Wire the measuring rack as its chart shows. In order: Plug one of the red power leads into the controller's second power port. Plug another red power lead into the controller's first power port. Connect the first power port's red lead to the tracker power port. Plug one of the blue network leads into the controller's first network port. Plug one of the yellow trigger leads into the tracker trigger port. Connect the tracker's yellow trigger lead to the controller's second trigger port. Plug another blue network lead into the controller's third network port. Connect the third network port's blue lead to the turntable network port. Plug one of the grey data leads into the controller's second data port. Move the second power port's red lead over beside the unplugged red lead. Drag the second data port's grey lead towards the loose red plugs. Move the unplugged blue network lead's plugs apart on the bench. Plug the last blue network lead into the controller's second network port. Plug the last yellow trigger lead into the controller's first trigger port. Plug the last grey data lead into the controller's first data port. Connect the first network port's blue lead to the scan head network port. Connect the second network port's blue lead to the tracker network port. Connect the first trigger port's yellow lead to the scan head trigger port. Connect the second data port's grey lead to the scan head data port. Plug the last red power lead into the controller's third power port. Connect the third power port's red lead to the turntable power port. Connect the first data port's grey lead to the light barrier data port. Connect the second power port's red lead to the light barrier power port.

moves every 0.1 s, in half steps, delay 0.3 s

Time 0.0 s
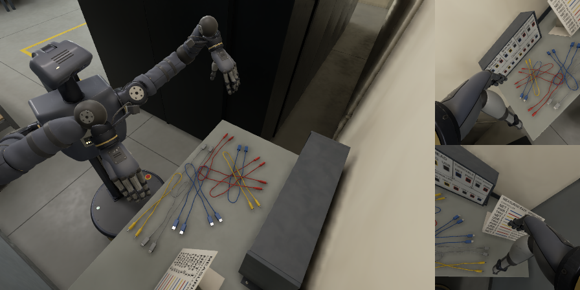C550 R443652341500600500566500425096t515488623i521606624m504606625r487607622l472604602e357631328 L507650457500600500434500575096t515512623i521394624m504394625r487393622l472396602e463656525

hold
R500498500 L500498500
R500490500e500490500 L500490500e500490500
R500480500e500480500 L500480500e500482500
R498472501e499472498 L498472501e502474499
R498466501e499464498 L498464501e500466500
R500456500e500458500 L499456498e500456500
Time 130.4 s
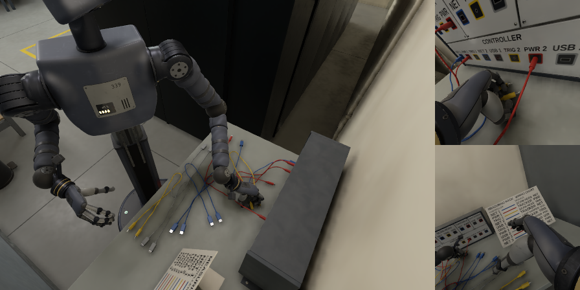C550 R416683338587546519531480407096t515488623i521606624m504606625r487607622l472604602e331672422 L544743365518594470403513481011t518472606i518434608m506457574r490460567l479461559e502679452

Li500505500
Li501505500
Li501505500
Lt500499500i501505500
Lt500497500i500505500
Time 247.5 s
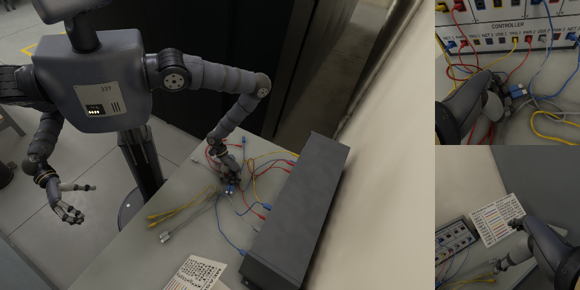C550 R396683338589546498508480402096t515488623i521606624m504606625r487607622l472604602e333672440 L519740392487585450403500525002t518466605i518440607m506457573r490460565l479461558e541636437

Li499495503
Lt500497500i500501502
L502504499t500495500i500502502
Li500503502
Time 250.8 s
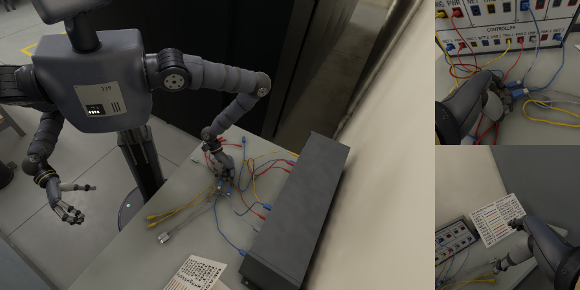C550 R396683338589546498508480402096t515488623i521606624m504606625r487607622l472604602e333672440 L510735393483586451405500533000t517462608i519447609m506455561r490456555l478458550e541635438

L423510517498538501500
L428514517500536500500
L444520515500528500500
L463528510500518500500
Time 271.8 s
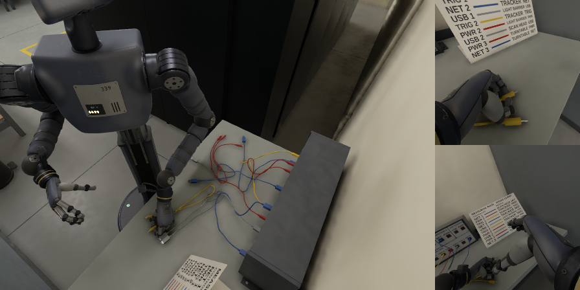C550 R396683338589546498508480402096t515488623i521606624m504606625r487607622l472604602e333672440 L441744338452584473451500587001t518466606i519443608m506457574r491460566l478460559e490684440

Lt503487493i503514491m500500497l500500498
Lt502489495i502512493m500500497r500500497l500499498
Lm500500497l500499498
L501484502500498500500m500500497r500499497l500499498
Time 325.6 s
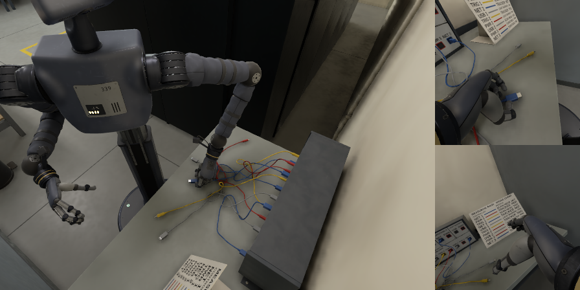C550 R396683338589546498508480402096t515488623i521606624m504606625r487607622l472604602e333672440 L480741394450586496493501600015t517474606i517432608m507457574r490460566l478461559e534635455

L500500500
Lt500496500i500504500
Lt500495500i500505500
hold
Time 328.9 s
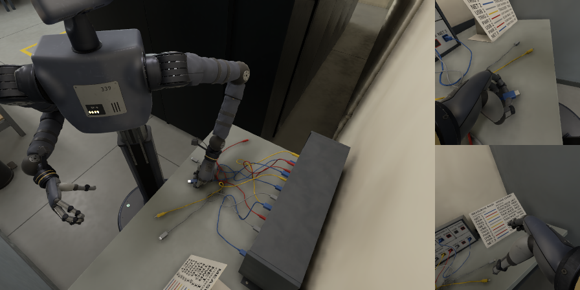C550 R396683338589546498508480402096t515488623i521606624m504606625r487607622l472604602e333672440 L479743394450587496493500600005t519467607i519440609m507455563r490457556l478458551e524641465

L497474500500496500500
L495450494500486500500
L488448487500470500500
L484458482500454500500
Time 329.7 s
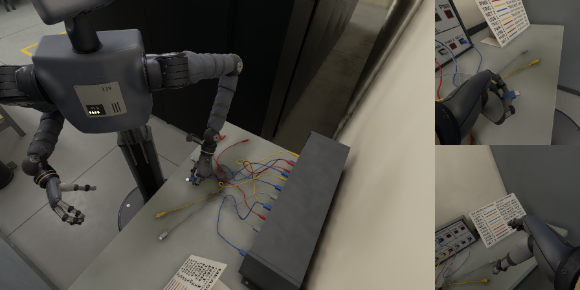C550 R396683338589546498508480402096t515488623i521606624m504606625r487607622l472604602e333672440 L477734392451587489477500597005t519467607i519440609m507455563r490457556l478458551e514639477

L527482470500444500500e391538521
L532484469499446498500e392544506
L534484469499446498500e394548492
L536486468500444500500e407552479
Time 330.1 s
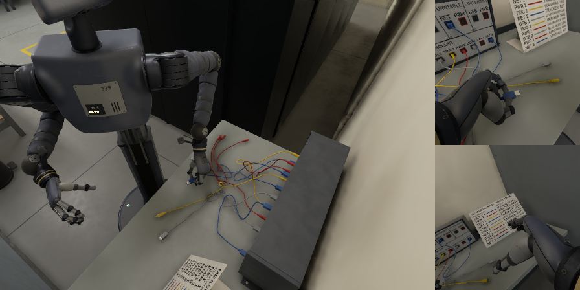C550 R396683338589546498508480402096t515488623i521606624m504606625r487607622l472604602e333672440 L479727385461587468436500577005t518467607i519440609m507455563r490457556l478458551e492644487

L538486467500444500500e432556469
L539486468500446500500e454556462
L543482478500446500500e472552459
L549478489500446500500e487546460
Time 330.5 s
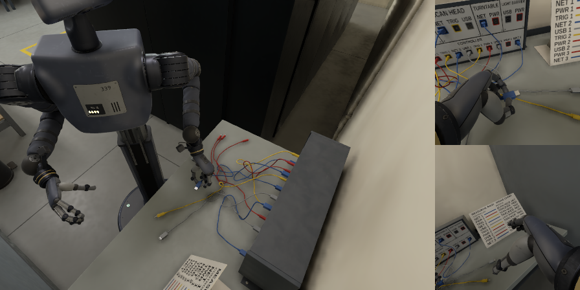C550 R396683338589546498508480402096t515488623i521606624m504606625r487607622l472604602e333671440 L486724379475587456413500549005t518467607i519440609m507455563r490457556l478458551e470654486

L558474504500446500500e504536465
L568468517502444499500e518528471
L577464533502444499500e540518480
L584462545499446498500e542510489
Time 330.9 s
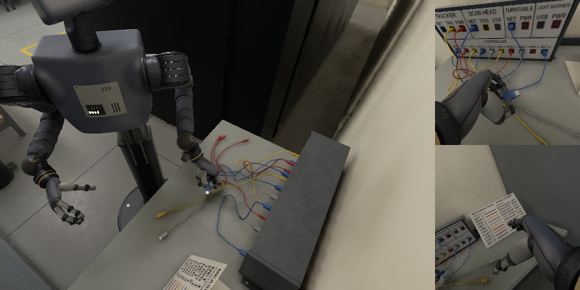C550 R396683338589546498508480402096t515488623i521606624m504606625r487607622l472604602e333672440 L497720373497586450400499504005t518467607i519440609m507455563r490457556l478458551e464665478

L587458557499450498500e531504494
L589456563500452500500e521504494
L588456564502452499500e513510488
L588458564502452499500e513514480
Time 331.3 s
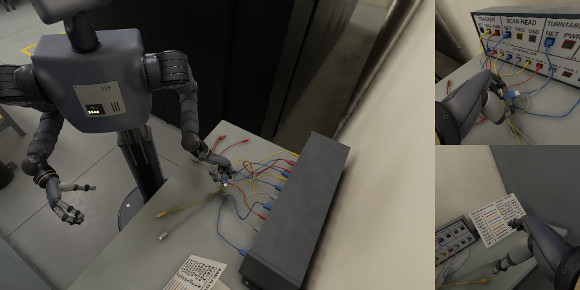C550 R396683338589546498508480402096t515488623i521606624m504606625r487607622l472604602e333672440 L514712380518586452407500464005t518467607i519440609m507455563r490457556l478458551e470669473

L591464565502458499500e517512482
L595470564502464499500e525508486
L599478566502472499500e531500494
L601486565500478497500e534492502
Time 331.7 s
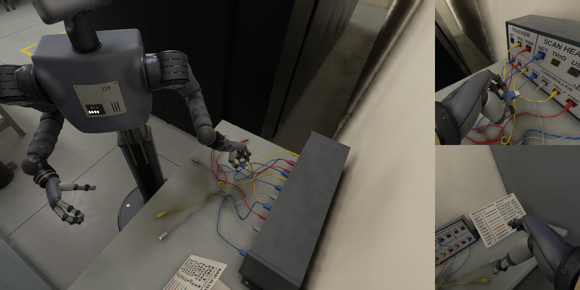C550 R396683338589546498508480402096t515488623i521606624m504606625r487607622l472604602e333672440 L534702394534586462426500433005t518467607i519440609m507455563r490457556l478458551e473670471

L601498565e531484512
L601504565502496496500e530478517
L601510565503502498500e530474517
L597512557503504498500e532476513
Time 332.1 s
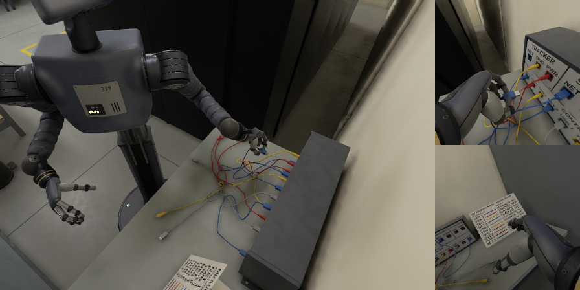C550 R396683338589546498508480402096t515488623i521606624m504606625r487607622l472604602e333672440 L555698408542586470442500418005t518467607i519440609m507455563r490457556l478458551e479670470

L581510532e536486501
L559508506e534496489
L532506493e524500489
L514502495t501477484
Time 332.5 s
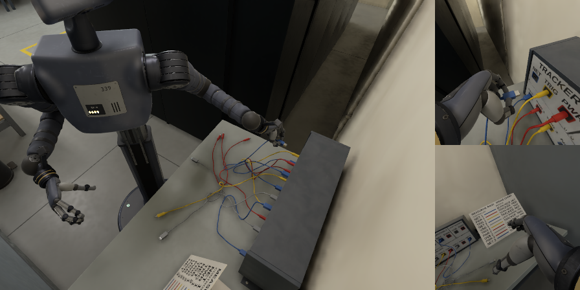C550 R396683338589546498508480402096t515488623i521606624m504606625r487607622l472604602e333672440 L577700422543585472443502418005t518467607i519440609m507455563r490457556l478458551e486665473

L504500499
hold
L500500500
hold
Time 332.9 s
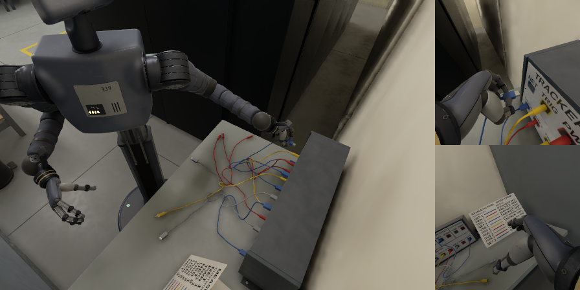C550 R396683338589546498508480402096t515488623i521606624m504606625r487607622l472604602e333672440 L586701422544585472443502418005t518467607i519440609m507455563r490457556l478458551e492665471

hold
hold
hold
hold
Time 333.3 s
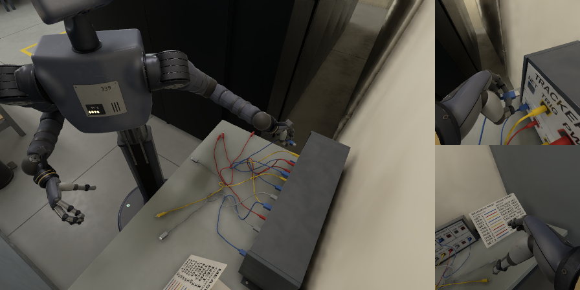C550 R396683338589546498508480402096t515488623i521606624m504606625r487607622l472604602e333672440 L586701422544585472443503418005t518467607i519440609m507455563r490457556l478458551e492665471

hold
hold
L517500490500492500500
L531500482503486500500
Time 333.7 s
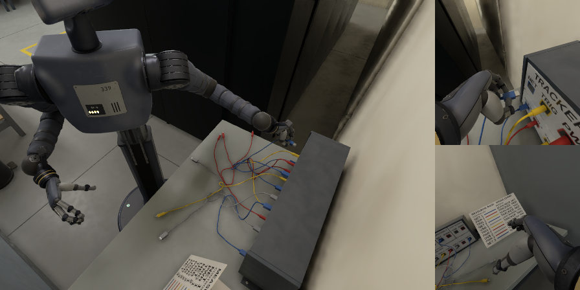C550 R396683338589546498508480402096t515488623i521606624m504606625r487607622l472604602e333672440 L586701422544585472442503418005t518467607i519440609m507455563r490457556l478458551e492665471

L533500480503490500500
L525500486501496502500
L516498491
L508498494
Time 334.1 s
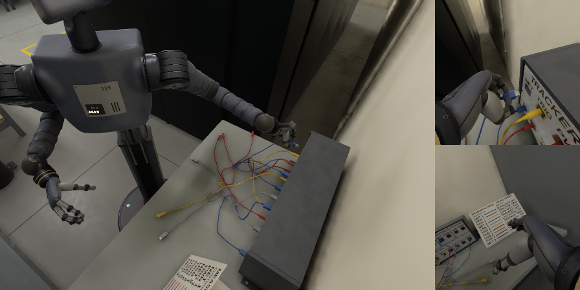C550 R396683338589546498508480402096t515488623i521606624m504606625r487607622l472604602e333672440 L589701420545585475447503415005t518467607i519440609m507455563r490457556l478458551e496666467

L510498493
L512500493
L508500494
hold
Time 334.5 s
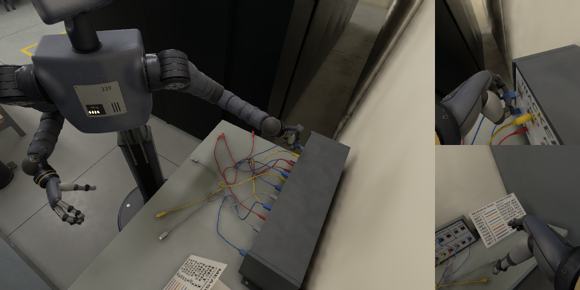C550 R396683338589546498508480402096t515488623i521606624m504606625r487607622l472604602e333672440 L593701418545586476448503414004t518467607i519440609m507455563r490457556l478458551e500667464

L504500495
hold
hold
L504500489
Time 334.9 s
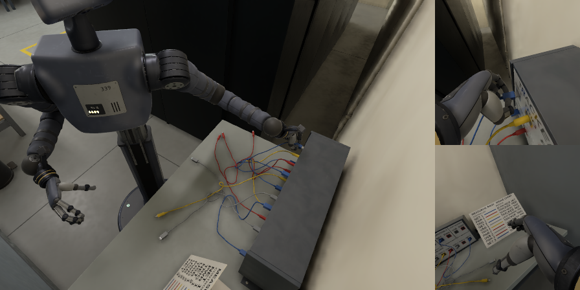C550 R396683338589546498508480402096t515488623i521606624m504606625r487607622l472604602e333672440 L595701418545586476449503414004t517467607i518440609m507455563r490457556l478458551e501667463

L506500485
L510498483
L510498483
L510498480e515496494
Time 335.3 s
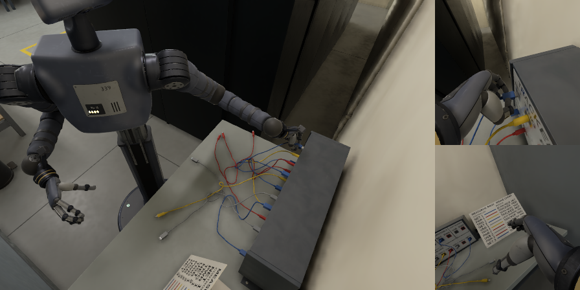C550 R396683339589546498508480402096t515488623i521606624m504606625r487607622l472604602e333672440 L595701417545586476449503414004t517467607i518440609m507455563r490457556l478458551e502667463

L513498478
L515498476
L515498474t503478486i506525480
L514500475
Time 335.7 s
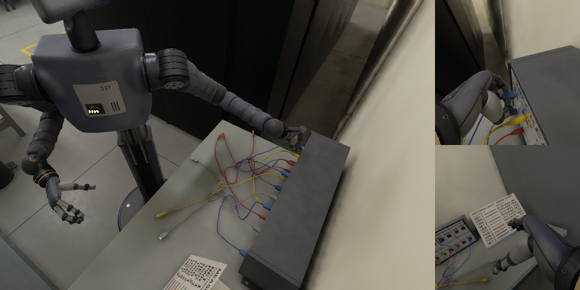C550 R396683339589546498508480402096t515488623i521606624m504606625r487607622l472604602e333672440 L595701416545586477449503414004t516466606i518439609m507455563r490457556l478458551e503667461

L510500477t507478486i506526482
hold
hold
L501498494t505483491i505521487
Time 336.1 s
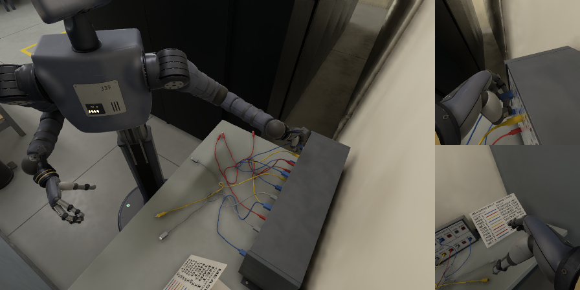C550 R396683339589546498508480402096t515488623i521606624m504606625r487607622l472604602e333672440 L597701415545586477450503414004t513465606i518438609m507455563r490457556l478458551e505667460

L496498505500500500500t501494497i501508496
L495500504t500501500i500499500
L496500501t499502500i500497500
L497498502t499503500i499496500
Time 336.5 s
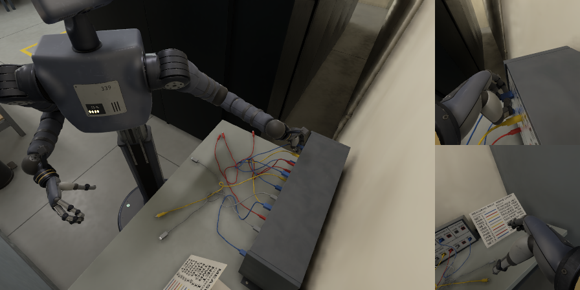C550 R396683339589546498508480402096t515488623i521606624m504606625r487607622l472604602e333672440 L597701415545586476449503414004t514466606i518439609m507455563r490457556l478458551e504667460

R500500500 Lt499505501i499496500
Lt501506500i499495499m500501505r500502504l500501504
Lt502505500i500497499m500500506l500501503
R500500500 Lt503503500m500500506r500502507l501502506
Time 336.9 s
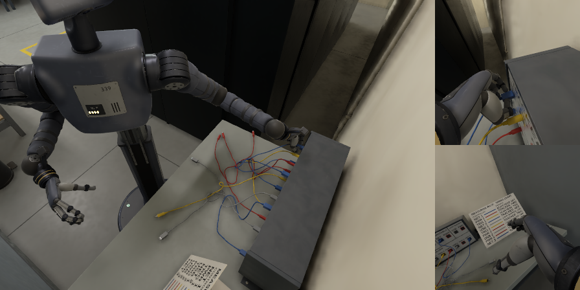C550 R396683338589546498508480402096t515488623i521606624m504606625r487607622l472604602e333672440 L596701415545586477449503414008t514469606i517435609m507455563r490457556l478458551e504667461

L493492500i500500499m500500506r500501504l501500503
L479470506500502500500t502502500r500500504l500500503
L458456507500504500500t501500500i500502499m499501504r500501504l500501503e480488530
L423466497497512500500t501495499i501505498m500501501r500500502l501501502e456490541
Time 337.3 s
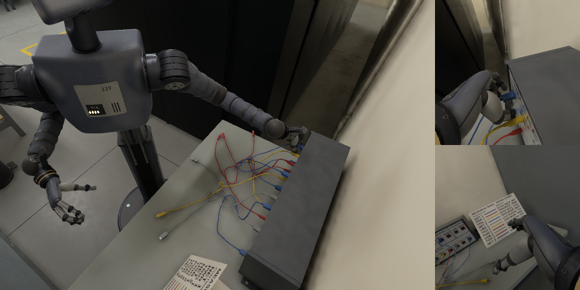C550 R396683338589546498508480402096t515488623i521606624m504606625r487607622l472604602e333672440 L596701416545586477449503414015t516473606i517431608m507455569r490459561l478460556e504667461

L398486487496518501500t500498500i500501500m500500501r500500502l501501502e433496545
L388500471496524501500t500494498i501506498m500500499r500500499l501500500e428498541
R497500500 L389512458498530501500t500502501i500500501m500500501r500500501l500500501e433494537
L395520449498534501500t500497499i501505499m500500499r500500499l500500499e440490533
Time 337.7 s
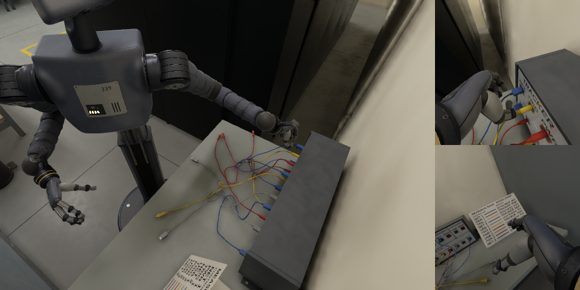C550 R396683338589546498508480402096t515488623i521606624m504606625r487607622l472604602e333672440 L584694416544586473444502417011t518472606i518434607m506457574r490460565l479461559e498666467

L403526443498538501500t500502501i500498501m500500501r500500501l500500501e448490527
L406530438498540501500e456490521
L408534437497540500500i499497501e466490518
L408534437497542500500e473486518
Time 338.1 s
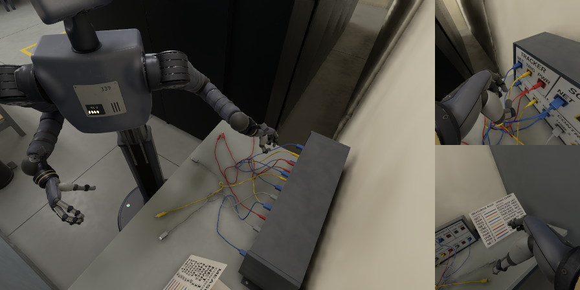C550 R396683338589546498508480402096t515488623i521606624m504606625r487607622l472604602e333672440 L560696406536585463427501432008t518470605i518437607m506457573r490460565l479461559e484664475

L406536438498546501500e480484517
L406536441498548501500e486482518
L405536446498550501500e495480516
L403536450500554500500e505478516
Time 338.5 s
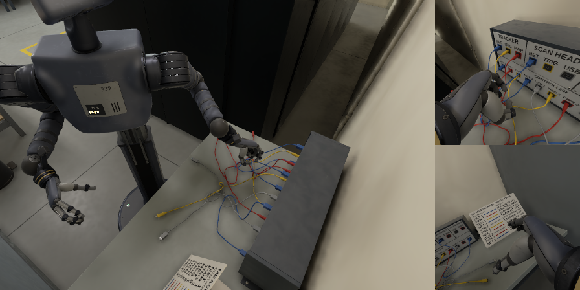C550 R396683338589546498508480402096t515488623i521606624m504606625r487607622l472604602e333672440 L539703392523585453409501458011t518472606i517435608m506457574r490460566l479461560e476662479

L403536453501556502500e514482512
L404536459501554502500e526484508
L407536462500554500500e537488502
L405536463500556500500e545494496
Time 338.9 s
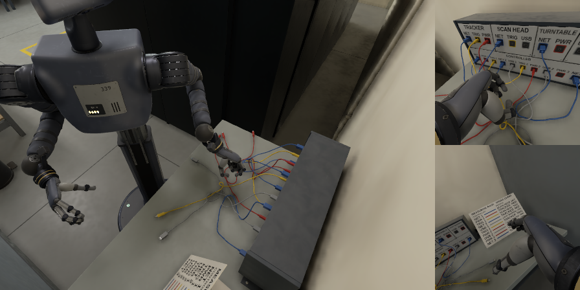C550 R396683338589546498508480402096t515488623i521606624m504606625r487607622l472604602e333672440 L517711380503585448400501495011t518472606i517434608m506457574r490460566l479461560e474659482

L406536465501556502500e552502486
L408536464503556500500e559508476
L407534462502556499500e564516462
L407534462502556499500e567524453
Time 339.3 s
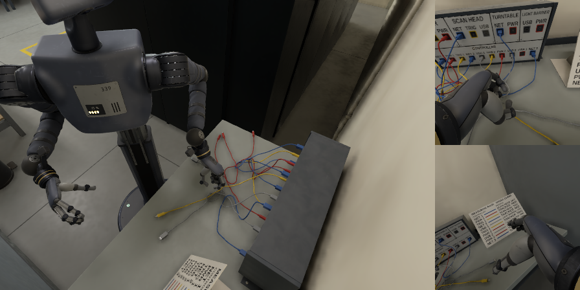C550 R396683338589546498508480402096t515488623i521606624m504606625r487607622l472604602e333672440 L496719372482585451406501535011t518472606i517434608m506457574r490460566l479461560e480657482

L408536461500556500500e569530441
L408536461500554500500e566534428
L415532463502550499500e560532423
L437524472502540499500e547524433
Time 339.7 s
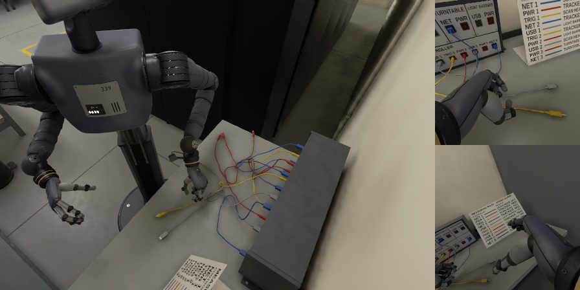C550 R396683338589546498508480402096t515488623i521606624m504606625r487607622l472604602e333672440 L474726364465586463428501570011t518472606i517434608m506457574r490460566l479461560e492661475

L458518481503528500500e532516449
L477510490503516500500e519510468
L489504496500508500500e511504484
hold
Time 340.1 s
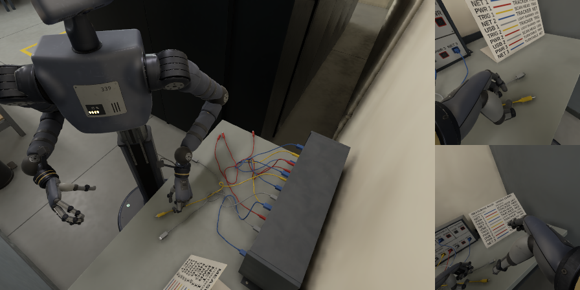C550 R396683338589546498508480402096t515488623i521606624m504606625r487607622l472604602e333672440 L457732358455586477455501589011t518472606i517434608m506457574r490460566l479461560e504668460

hold
hold
hold
L486518491
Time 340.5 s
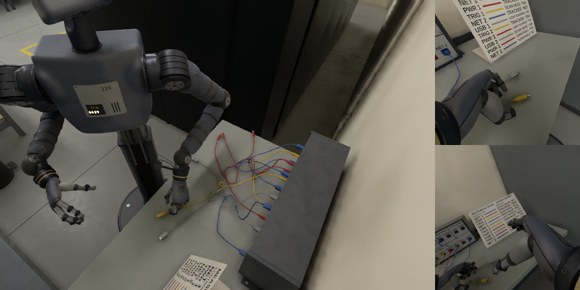C550 R396683338589546498508480402096t515488623i521606624m504606625r487607622l472604602e333672440 L454733357454586479460500591011t518472606i517434608m506457574r490460566l479461560e506669456

L470534483
R500500500 L464540482
L468538484
L479532488502500499500
L489524496
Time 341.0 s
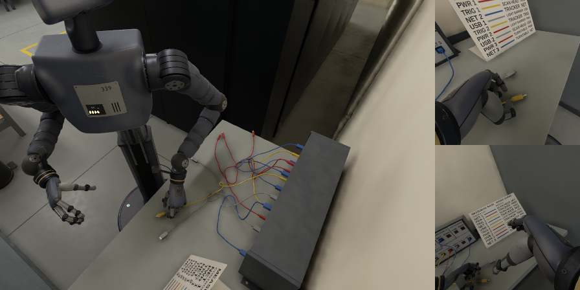C550 R396683338589546498508480402096t515488623i521606624m504606625r487607622l472604602e333672440 L450738355454586479460500591011t518472606i517434608m506457574r490460566l479461560e502672455

L497514500
hold
L500500500
Lt500496500i500504500
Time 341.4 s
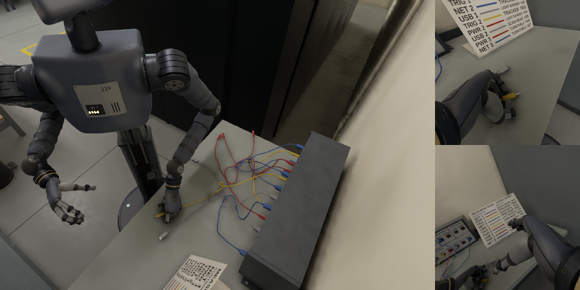C550 R396683338589546498508480402096t515488623i521606624m504606625r487607622l472604602e333672440 L447744353454587480460500592011t518472606i517434608m506457574r490460566l479461560e496677452

Lt500495500i501505500
hold
Li501505500
Li500505500
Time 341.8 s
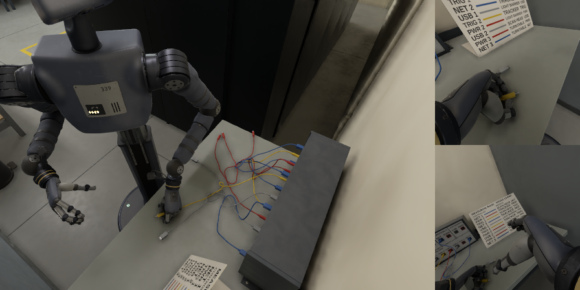C550 R396683338589546498508480402096t515488623i521606624m504606625r487607622l472604602e333672440 L446744353455587480460500591008t518470606i518436608m506457574r490460566l479461560e495677452

Lt500499500i500505500
Lt500497500i500503500
Lt501492496i502508495m500500499r500500499l500500498
Lt502483490i504517489m500500497r500500497l500500497
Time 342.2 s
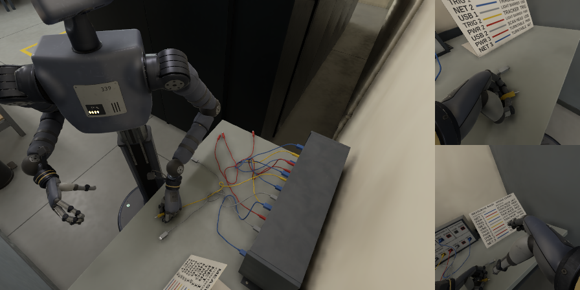C550 R396683338589546498508480402096t515488623i521606624m504606625r487607622l472604602e333672440 L446744353454587480460500591002t518467606i518442608m506457574r490460566l479461560e495677452

Lt503476484i505523483l501500497
Lm500500497r500500497l501500497
Lt503478486i505521485m500500497r500500497
Lt502482489i504518488m500500497l500500498
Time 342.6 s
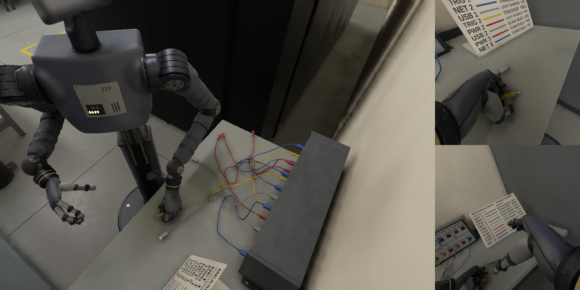C550 R396683338589546498508480402096t515488623i521606624m504606625r487607622l472604602e333672440 L447744353454587480460500591000t518465606i519444608m506457573r490460565l479461558e495677452

Lt502487492i503514491m500500497r499500497l500500498
Lt501490494i502512493m500500497l500499498
L500496500m500500497r500500497l500499498
L503472500500496500500m500500497r500499497l500499498
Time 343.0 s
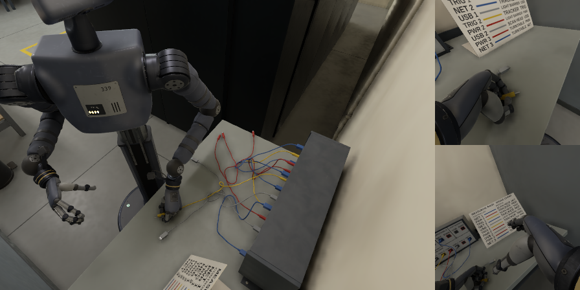C550 R396683338589546498508480402096t515488623i521606624m504606625r487607622l472604602e333672440 L447744353455587480460500591000t518464606i518444609m507456569r491460561l479461555e495677452

L510448503498486501500t502487493m500500497l500499498
L519444506498468501500e461490544
L530452510498452501500t504486492m500499498r500499499l500499499
L536454511500446500500t505484490i495511492l500499499
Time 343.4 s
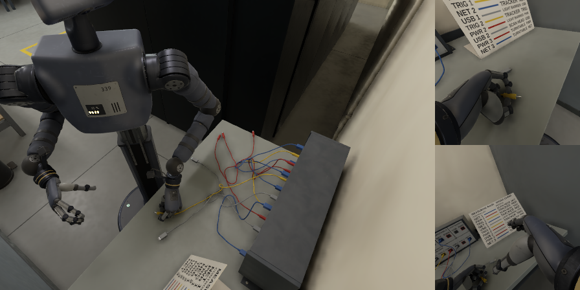C550 R396683338589546498508480402096t515488623i521606624m504606625r487607622l472604602e333672440 L447740353455587479457500590000t515466607i526446608m507456565r490459558l479460552e496677453

L540456513500444500500t506482489i496513491r500499499
L548456514500442500500t506480487i498516488r499498499e415490533
L558456517500442500500t506478486i503521484e458492517
L570456520499442498500t505476484i505523481e484494509
